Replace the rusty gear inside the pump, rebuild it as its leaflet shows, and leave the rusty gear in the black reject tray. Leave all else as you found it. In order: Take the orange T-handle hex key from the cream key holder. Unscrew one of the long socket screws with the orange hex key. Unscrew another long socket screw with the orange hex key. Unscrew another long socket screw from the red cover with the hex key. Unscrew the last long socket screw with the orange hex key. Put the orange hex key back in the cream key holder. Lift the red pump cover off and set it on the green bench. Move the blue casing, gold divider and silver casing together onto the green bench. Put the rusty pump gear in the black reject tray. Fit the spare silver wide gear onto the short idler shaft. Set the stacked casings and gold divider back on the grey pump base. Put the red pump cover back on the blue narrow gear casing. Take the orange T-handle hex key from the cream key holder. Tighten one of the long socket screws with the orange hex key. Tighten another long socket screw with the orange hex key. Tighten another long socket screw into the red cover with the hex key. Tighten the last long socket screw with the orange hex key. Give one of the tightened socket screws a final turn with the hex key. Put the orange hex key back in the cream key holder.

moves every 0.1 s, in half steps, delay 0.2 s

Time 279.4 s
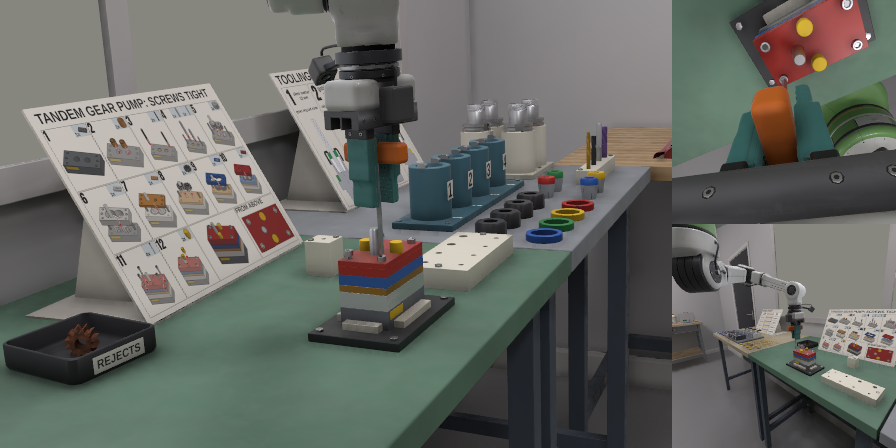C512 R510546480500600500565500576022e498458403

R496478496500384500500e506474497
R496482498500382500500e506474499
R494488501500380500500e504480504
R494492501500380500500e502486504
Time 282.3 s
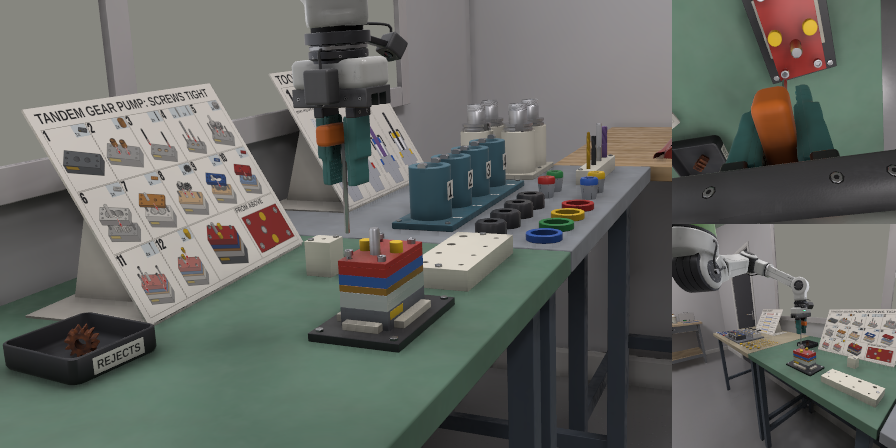C512 R502542484500600500584500445022e499446411

R502514498
R500510500500502500500
R500506500500526500500
R502502498500556500500
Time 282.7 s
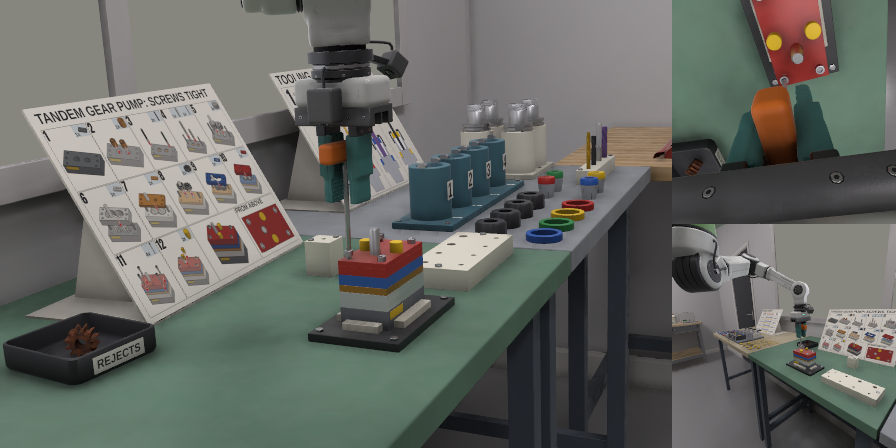C512 R502546484500600500584500446022e499447412

R502502498500586500500e497516490
R502502496500608500500
R502502496498620500500e497520490
R502502496498622500500e499512488
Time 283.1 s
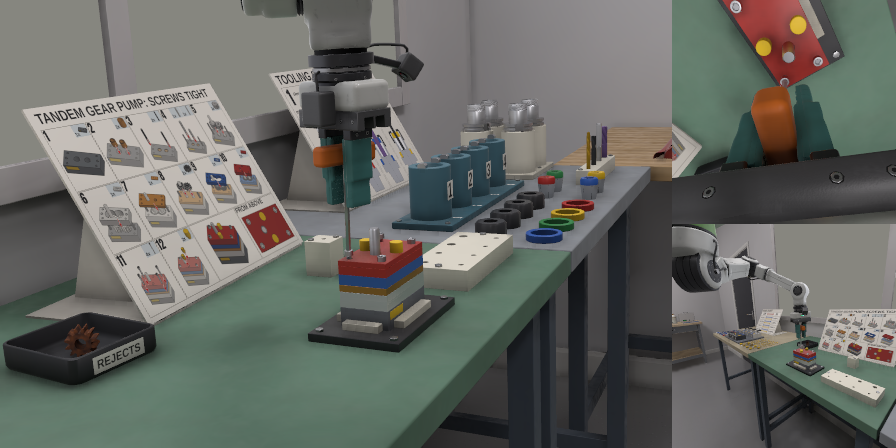C512 R502547484500600500559500419022e498450411

R500502496500620500500
R499502494500620500500e499516490
R498502496500622500500
R498502496498622500500e499510492
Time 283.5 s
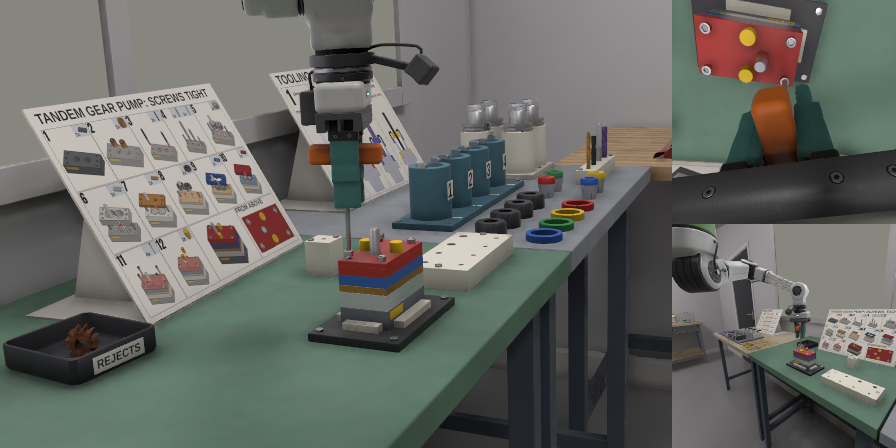C512 R503547483500600500475500403022e498454408

R496502498498620500500
R496502498500620500500e499510494
R496502498500622500500
R496502500500622500500e498512498
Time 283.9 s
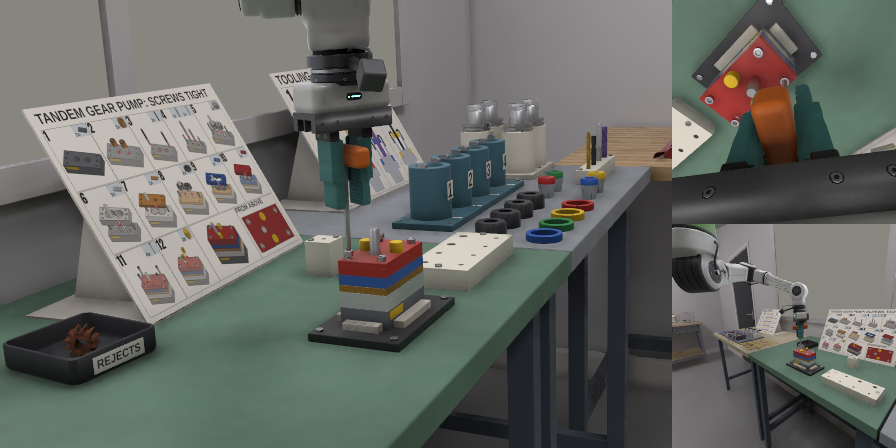C512 R502547482500600500409500458022e498457406

R496502500500620500500
R496502502500620500500e498510500
R498502502500620502500
R498502502500620502500e500506498
